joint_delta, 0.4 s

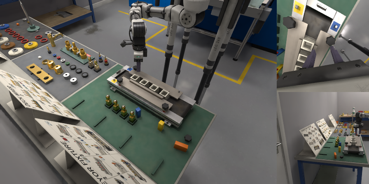R joints 95 82 -88 139 86 -97 98, 526 -137 131, 0 0 -100, -81 -59 0, 48. Torso joints 683. Base. Camera 1120 323 715, -54 -42 -73, -61 79 0

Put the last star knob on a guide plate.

R413504506498506498408500 B500500500
